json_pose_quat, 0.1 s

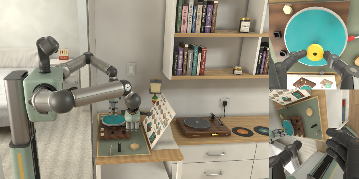R 539 -286 336, 7 61 -79, -9 -78 -61, 50, tips 0 -35 145, 23 33 147, 0 33 147, -23 33 146. L 475 291 158, 0 -4 -100, 13 99 -4, 32, tips 0 27 145, 23 -94 136, 0 -22 146, -23 -93 137. Base. Camera 367 -1552 954, 13 94 -32, 99 -14 2
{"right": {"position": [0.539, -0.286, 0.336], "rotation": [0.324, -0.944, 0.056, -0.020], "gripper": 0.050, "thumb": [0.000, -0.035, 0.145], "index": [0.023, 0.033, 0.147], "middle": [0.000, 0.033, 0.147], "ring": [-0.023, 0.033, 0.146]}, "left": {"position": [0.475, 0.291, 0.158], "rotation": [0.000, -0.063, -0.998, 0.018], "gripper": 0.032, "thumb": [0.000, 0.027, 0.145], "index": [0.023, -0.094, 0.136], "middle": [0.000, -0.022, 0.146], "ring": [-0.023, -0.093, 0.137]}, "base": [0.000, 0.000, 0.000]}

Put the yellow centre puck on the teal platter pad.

{"right": {"index": [0.023, 0.033, 0.146]}, "left": {"position": [0.475, 0.291, 0.144], "rotation": [0.001, -0.063, -0.998, 0.018], "gripper": 0.017, "thumb": [0.000, 0.023, 0.144], "index": [0.023, -0.094, 0.137], "middle": [0.000, -0.016, 0.145], "ring": [-0.023, -0.094, 0.137]}}
